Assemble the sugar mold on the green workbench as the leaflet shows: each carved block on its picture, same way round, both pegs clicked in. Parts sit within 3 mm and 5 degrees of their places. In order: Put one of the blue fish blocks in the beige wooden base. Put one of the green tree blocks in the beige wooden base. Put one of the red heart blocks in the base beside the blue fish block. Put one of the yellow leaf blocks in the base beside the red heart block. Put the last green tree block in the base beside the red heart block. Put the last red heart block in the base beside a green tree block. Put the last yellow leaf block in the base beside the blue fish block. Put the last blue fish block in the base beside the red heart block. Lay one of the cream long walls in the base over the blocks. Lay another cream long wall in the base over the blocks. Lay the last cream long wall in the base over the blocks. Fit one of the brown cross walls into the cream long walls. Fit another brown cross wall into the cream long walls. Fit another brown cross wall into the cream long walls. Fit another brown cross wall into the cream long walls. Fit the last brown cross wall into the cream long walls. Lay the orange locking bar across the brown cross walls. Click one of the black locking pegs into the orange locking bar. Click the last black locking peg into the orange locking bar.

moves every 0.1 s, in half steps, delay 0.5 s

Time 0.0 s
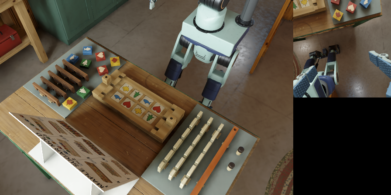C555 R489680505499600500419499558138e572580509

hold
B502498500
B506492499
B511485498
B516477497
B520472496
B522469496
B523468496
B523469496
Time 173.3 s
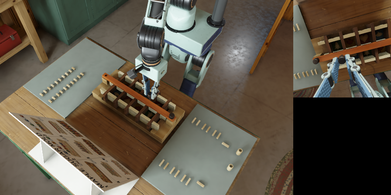C555 R501705398500600499420500560021e522587469

R416510567500500500500
R420512563
R428514554
R443518542
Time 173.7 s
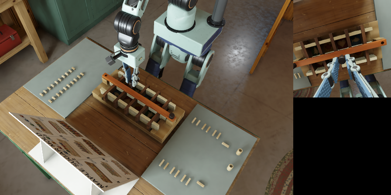C555 R482705413500600499420500560021e519586476

R463522529
R479520519
R492510508
R498502502
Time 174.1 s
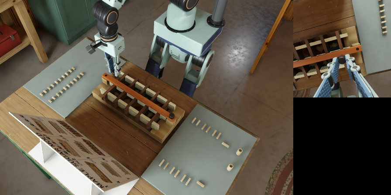C555 R463707428500600499420501559021e513586479

hold
hold
R500506500
R500512500500502500500
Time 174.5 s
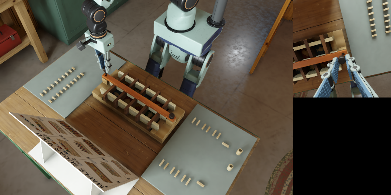C555 R454711435500600499420500559021e508588479

R500516500
R500516500
R500518500
R500520500
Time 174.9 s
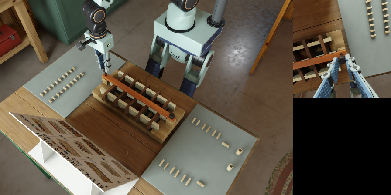C555 R454712435500600499420500560021e508588479

R500520500
R500520500
R500520500
R500520500
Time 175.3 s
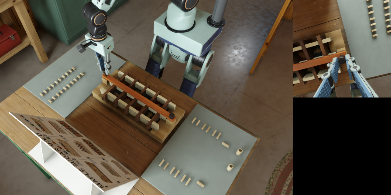C555 R454715435500600499420500560021e507589478

R500522500
R500520500
hold
hold
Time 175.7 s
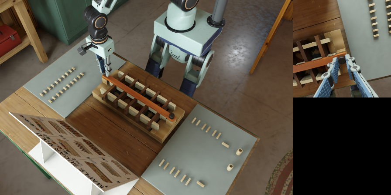C555 R454718435499600499420500560021e505590477

hold
R500504500
R500500500
R500496500
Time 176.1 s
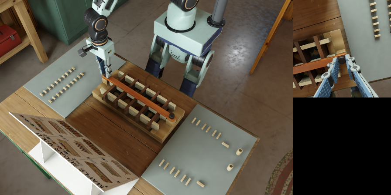C555 R454721435500600499420500560021e504591476

hold
R500494500
hold
hold
R500500500
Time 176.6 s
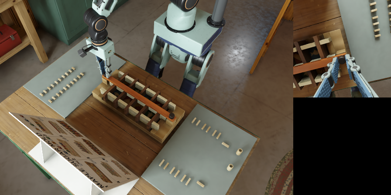C555 R454721435500600499420500560021e504591476

hold
hold
hold
R500500500500500500517
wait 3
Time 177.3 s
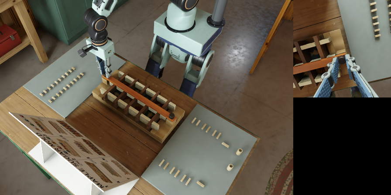C555 R454721435500600499420500560021e504591476

R502496500
R502484500
R500472500
R500462502
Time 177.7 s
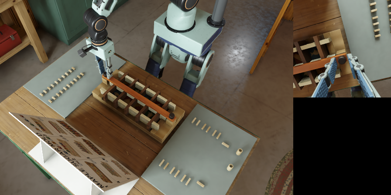C555 R454721435500600499420500560033e504591476

R504452506
R508440510
R513430516
R521430527
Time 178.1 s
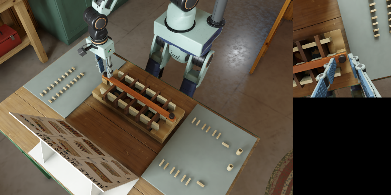C555 R454718435500600499420500560038e505590477

R527434535
R531440539
R531448539
R527460535
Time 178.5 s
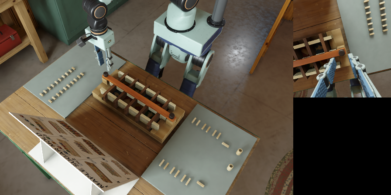C555 R455706437499600499420500560038e511587481

R517474525
R510488512
hold
hold
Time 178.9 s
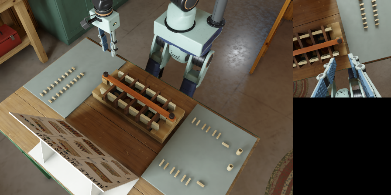C555 R461692445499600499420500560038e523582490

hold
hold
hold
hold
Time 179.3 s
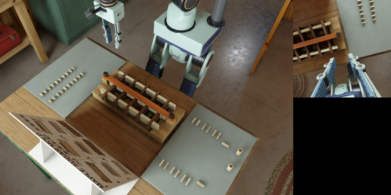C555 R465687449499600499420500560038e530580495

hold
hold
hold
hold
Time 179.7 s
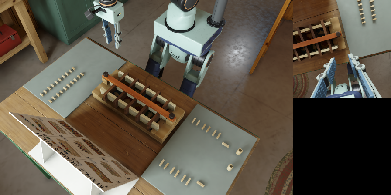C555 R465687449500600500420500560038e530580495

hold
hold
hold
hold
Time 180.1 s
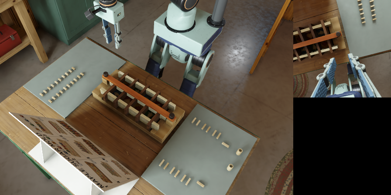C555 R465688449500600500420500560038e530580495

done
